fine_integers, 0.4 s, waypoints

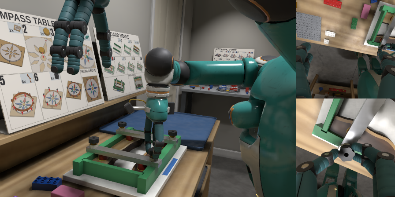R 393 107 961, 0 0 -100, 38 -92 0, 23, tips 0 -21 145, 12 19 146, -12 19 147. L 470 337 1199, 0 0 -100, 0 -100 0, 126, tips 0 75 145, 12 -74 147, -12 -74 147. Base. Camera 298 702 1218, 19 -96 -19, -98 -20 5
39283,10665,96122,-30809,-6115,20,2313,0,-2088,14490,1152,1926,14623,-1152,1944,14657,47018,33674,119917,31409,43,11,12610,0,7512,14545,1152,-7406,14654,-1151,-7406,14654,0,0,0

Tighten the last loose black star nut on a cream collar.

39289,10662,96280,-30807,-6103,15,3217,0,-2625,14511,1151,2459,14637,-1152,2482,14674,46989,33654,119920,31409,44,11,12610,0,7513,14545,1152,-7407,14654,-1151,-7407,14654,-10,-17,-1
